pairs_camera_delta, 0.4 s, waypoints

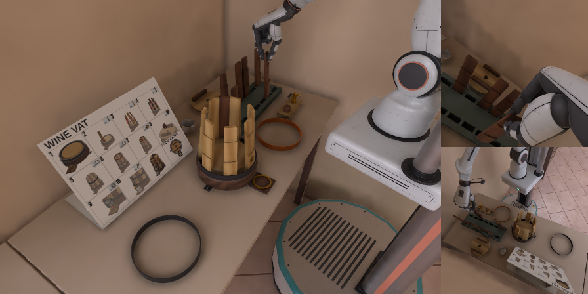R 179 -366 1171, 5 75 66, -85 -31 42, 0, tips 21 49 176, 24 76 179, 9 64 89, -14 60 80, -31 60 72. Camera 1533, 0 -73 -68

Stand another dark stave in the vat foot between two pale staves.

position x=+31 y=+13 z=-52 rotation rx=+0.4 ry=-7.9 rz=-7.1 thumb thumb_x=+2 thumb_y=+15 thumb_z=-5 index index_x=+1 index_y=-15 index_z=-6 middle middle_x=+0 middle_y=+0 middle_z=+0 ring ring_x=+0 ring_y=+0 ring_z=+0 little little_x=+1 little_y=+0 little_z=+0
